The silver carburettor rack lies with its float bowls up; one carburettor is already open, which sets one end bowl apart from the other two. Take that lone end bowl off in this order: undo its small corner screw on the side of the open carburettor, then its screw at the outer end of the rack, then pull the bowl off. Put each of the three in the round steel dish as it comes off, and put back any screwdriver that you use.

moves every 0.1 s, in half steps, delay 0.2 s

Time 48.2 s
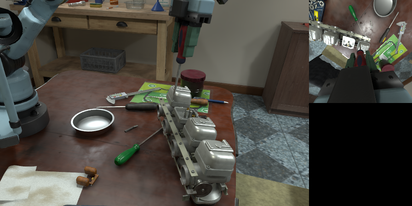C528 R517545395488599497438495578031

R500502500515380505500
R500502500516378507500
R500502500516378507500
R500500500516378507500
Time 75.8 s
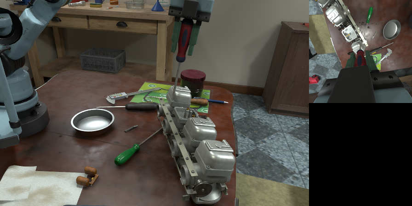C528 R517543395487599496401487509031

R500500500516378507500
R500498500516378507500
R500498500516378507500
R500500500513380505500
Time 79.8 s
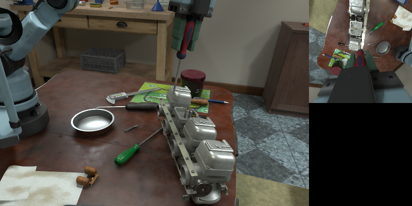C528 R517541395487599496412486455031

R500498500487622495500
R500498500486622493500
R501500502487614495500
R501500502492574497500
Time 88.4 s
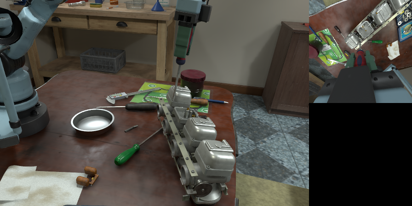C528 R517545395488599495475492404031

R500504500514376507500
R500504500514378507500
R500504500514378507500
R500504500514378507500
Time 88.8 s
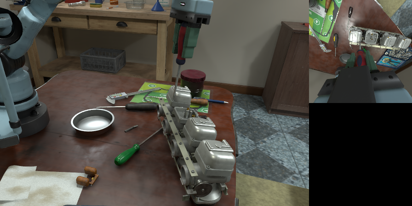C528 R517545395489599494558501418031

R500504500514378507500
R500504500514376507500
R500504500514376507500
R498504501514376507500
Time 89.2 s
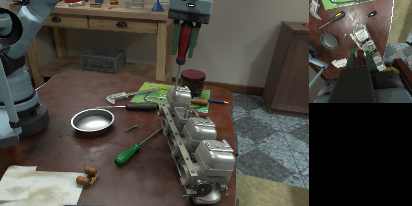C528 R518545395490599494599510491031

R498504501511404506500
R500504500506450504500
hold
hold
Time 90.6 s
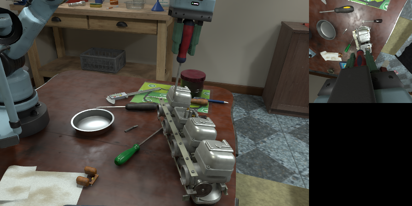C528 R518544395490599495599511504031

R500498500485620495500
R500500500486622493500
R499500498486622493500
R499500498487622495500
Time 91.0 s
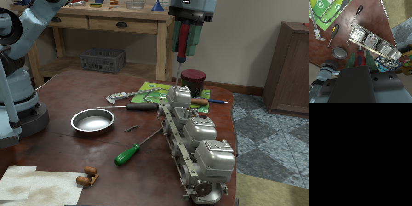C528 R518544395488599494568504427031

R500498500487620495500
R500500500487622495500
R498500501487622495500
R498500501487622495500
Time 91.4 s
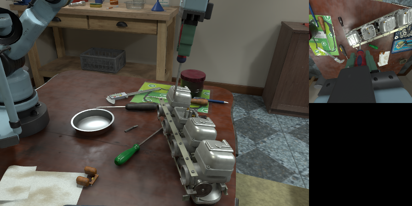C528 R518544395488599495489493401031

R500498500485622495500
R500498500485620495500
R500500500486622493500
R500500500486622493500
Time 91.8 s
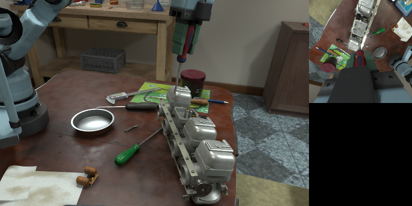C528 R518544395487599496417487445031

R500500500486622493500
R500500500485622495500
R500500500487622495500
R500498500487614495500
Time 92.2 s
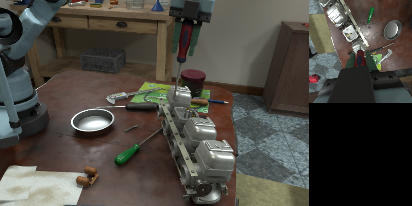C528 R518544395488599496405490528031

R500498500491572495500
R501500502495528498500
R501500502500506500500
hold
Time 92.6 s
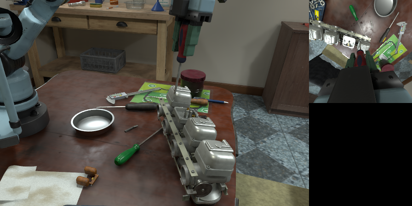C528 R518544395489599496441497581031

R499498498500500500500
hold
R500502500
R500508500
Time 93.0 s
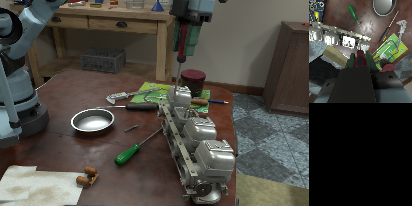C528 R518544395489599496442497581031

R497512499501492502500
R497508499506452504500
R499504498510408504500
R499504498513384505500
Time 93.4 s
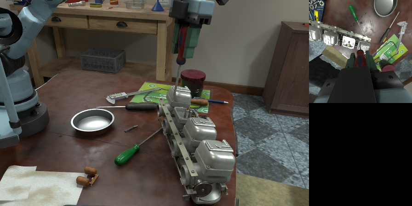C528 R517545395489599496438496578031

R499504498514378507500
R499504498514378507500
R499504498514378507500
R499504498514378507500
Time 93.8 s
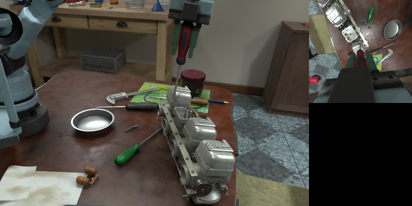C528 R517545395488599496401488509031

R499504498514376507500
R500504500514378507500
R500504500514378507500
R500504500514378507500
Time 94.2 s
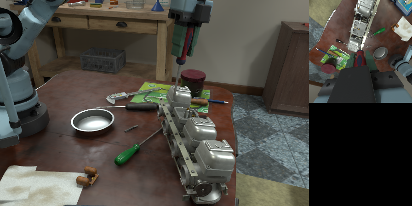C528 R517545395488599496430488430031

R500504500514378507500
R500504500514376507500
R500504500514378507500
R499504498514376507500
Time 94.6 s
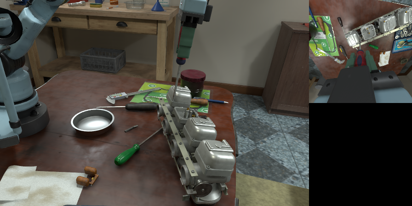C528 R518545395488599494508495400031

R498504501514376507500
R498504501514378507500
R500504500514378507500
R500504500514378507500
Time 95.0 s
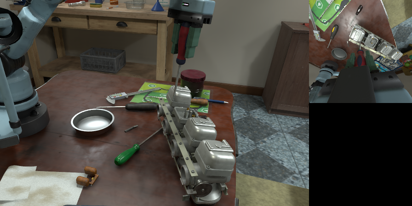C528 R518545395489599494581505441031

R500504500514376507500
R498504501514376507500
R500504500514384507500
R500498500509426505500
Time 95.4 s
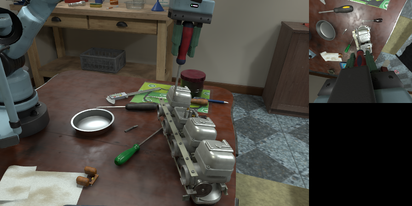C528 R518545395490599495596511524031

R502492499503476503500
R502490499495540498500
R500494500490590496500
R500498500486616493500
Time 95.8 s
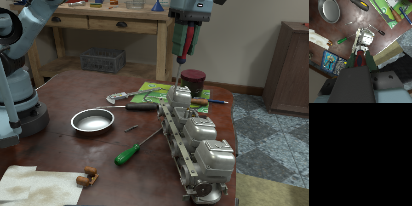C528 R518544395489599495580511560031

R500500500485620495500
R500500500485622495500
R500500500487622495500
R500500500486622493500
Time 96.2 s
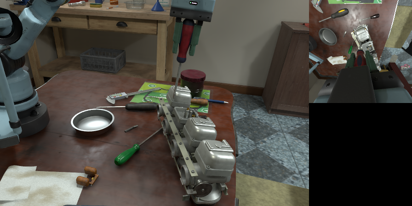C528 R518544395489599494598510483031

R500500500484622493500
R500498500485622495500
R500498500487620495500
R499500498486622493500
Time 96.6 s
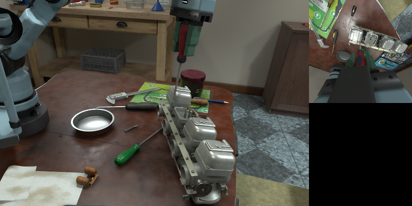C528 R518544395488599494551501414031

R498500501486622493500
R498498501487620495500
R500498500487622495500
R500500500485622495500
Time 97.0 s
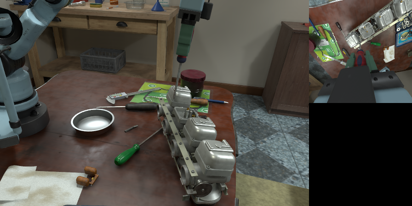C528 R518544395488599495468491406031

R500500500484620493500
R500500500484620493500
R500500500486622493500
R500500500486624493500
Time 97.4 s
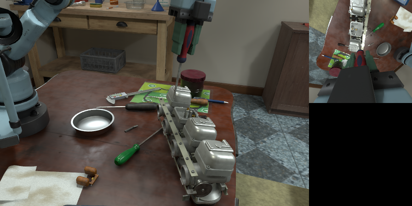C528 R518544395487599495408487464031

R500498500486622493500
R500498500487620495500
R500500500487612495500
R500500500490574497500
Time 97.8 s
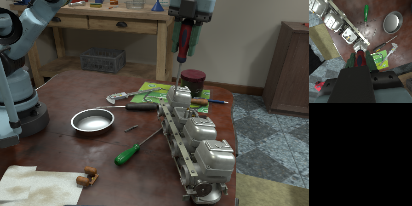C528 R518544395488599496413492548031

R501500502495532498500
hold
hold
hold
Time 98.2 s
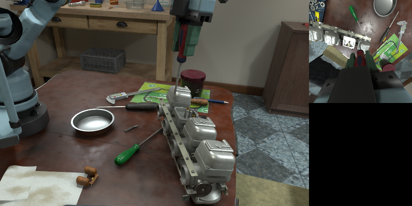C528 R518544395489599496442497581031

R497506499
R497510499503492501500
R497508499508452503500
R497504499512408504500
R498504501513384505500
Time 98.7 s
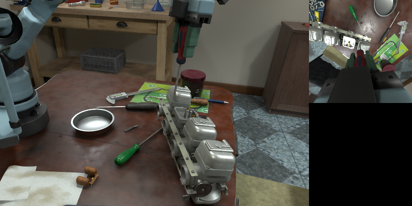C528 R517545395489599496440496580031

R500504500514378507500
R500504500514378507500
R499504498516378507500
R499504498516378507500
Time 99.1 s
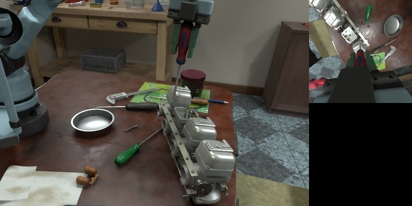C528 R517545395488599496403489520031

R500504500514376507500
R500504500514376507500
R500504500514376507500
R500504500516376507500
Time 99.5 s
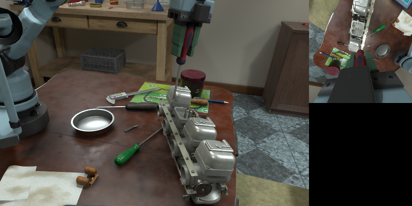C528 R517545395488599496422488438031

R498504501516378507500
R498504501514378507500
R500504500514378507500
R500504500514378507500
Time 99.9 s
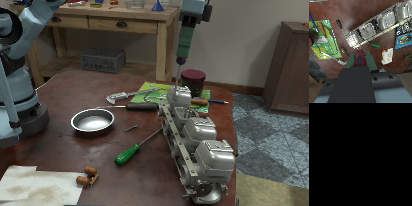C528 R517545395488599495497495400031

R500504500516376507500
R500504500514376507500
R500504500514378507500
R498504501514378507500
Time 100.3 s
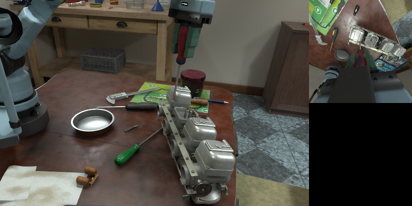C528 R518545395489599495574505433031

R498504501516378507500
R498504501516378507500
R498502501513386505500
R501496502509424505500
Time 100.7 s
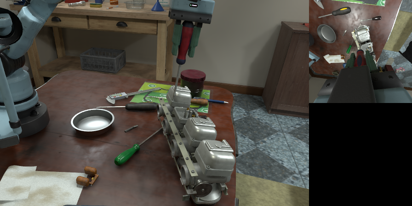C528 R518545395490599495598511514031

R503490501503476503500
R503490501495542498500
R502496499490590496500
R500500500485616495500
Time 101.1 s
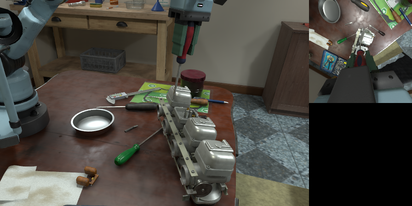C528 R518544395489599496578511562031

R500500500485622495500
R500500500485622495500
R500498500487622495500
R500498500487620495500
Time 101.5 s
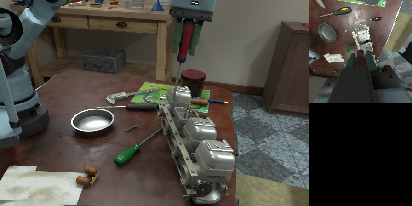C528 R518544395489599495599511494031

R500500500485620495500
R500500500485620495500
R498500501485622495500
R498498501487622495500
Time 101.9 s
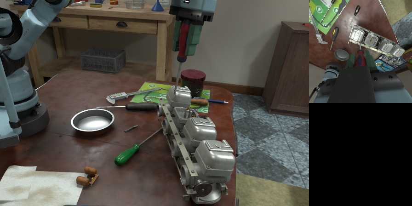C528 R518543395488599495560503420031

R500500500487622495500
R500500500485622495500
R499500498485622495500
R500498500485620495500
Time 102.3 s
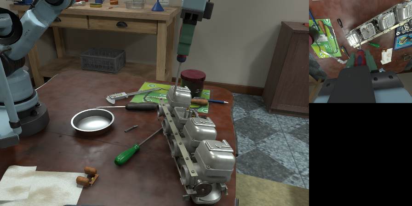C528 R518543395487599496478493403031

R500500500484622493500
R500500500484622493500
R500500500484622493500
R500498500487622495500
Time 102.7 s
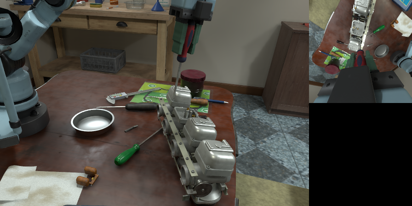C528 R518543395487599496412487454031

R500498500487622495500
R500500500487622495500
R500500500487614495500
R500500500490574497500
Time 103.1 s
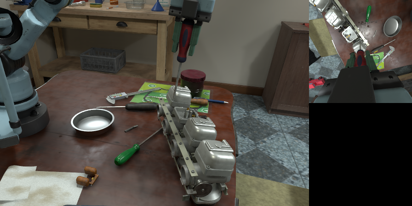C528 R518543395488599497408490538031

hold
hold
R500498500500500500500
hold
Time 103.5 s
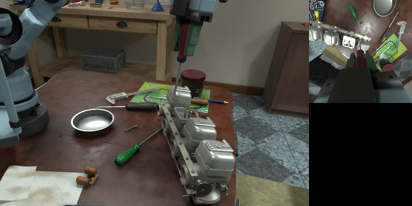C528 R518544395489599497441496581031

hold
R498508501499500498500
R496514502499492498500
R498510501504452500500
R500504500510408504500
R500504500513384505500
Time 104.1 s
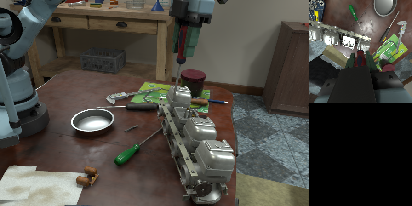C528 R517545395489599496440496580031

R500504500514378507500
R500504500514378507500
R500504500516376507500
R500504500516378507500
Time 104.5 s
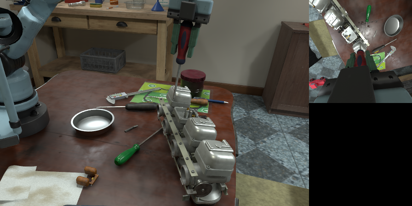C528 R517545395489599496402490520031

R500504500516376507500
R500504500516378507500
R501504502513378505500
R501504502513378505500
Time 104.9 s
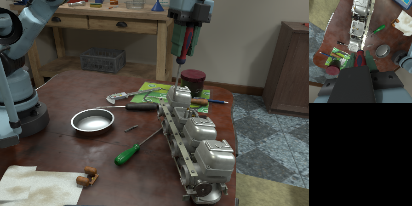C528 R517545395488599496423488438031

R501504502516378507500
R500504500516378507500
R500504500516376507500
R501504502514378507500
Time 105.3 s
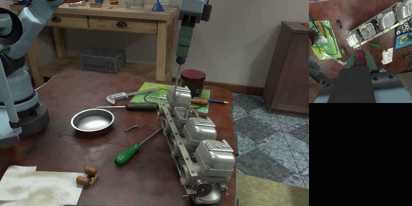C528 R517545395488599495497494400031

R501504502514378507500
R501504502516378507500
R500504500516376507500
R498504501516378507500
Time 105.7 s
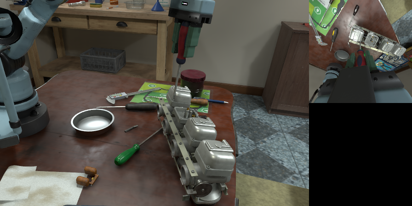C528 R518545395489599494573504432031

R498504501514376507500
R500504500514378507500
R500504500514384507500
R502498499509426505500
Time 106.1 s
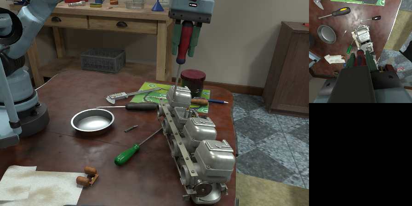C528 R517545395490599494599511512031

R503490501503476501500
R503490501495540498500
R501494502490590496500
R500500500487618495500
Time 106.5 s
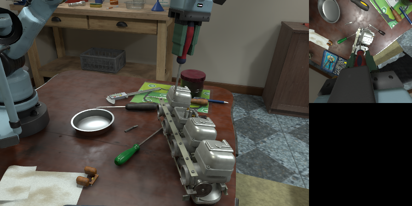C528 R518544395490599495578512561031

R500500500487620495500
R500500500487622495500
R500498500487620495500
R499498498487622495500
